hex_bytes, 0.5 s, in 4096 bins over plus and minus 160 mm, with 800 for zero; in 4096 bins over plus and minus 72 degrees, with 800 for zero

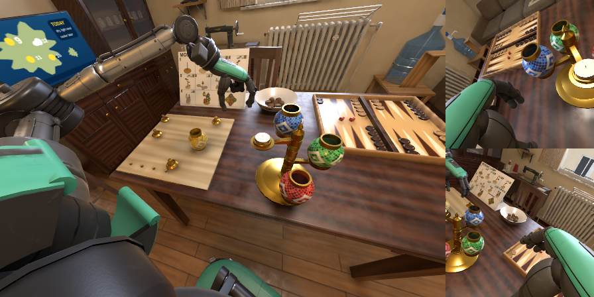R 433 127 133, -36 92 13, -12 -19 98, 96, tips 15 -12 123, 21 106 124, 4 106 125, -13 107 122, -28 104 102. L 16 242 416, 1 100 -1, -98 0 -20, 62, tips 15 -8 124, 24 -85 125, 6 -85 125, -10 -40 66, -21 -38 59. Base. Head 35 37. Camera 474, -8 72 69, 99 11 0

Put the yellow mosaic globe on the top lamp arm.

800800800800800800000800800800800800800800800800800800800800800800597C87A487FA7F19CC5A8800800800800800800800800800800800800800800800800800800800800
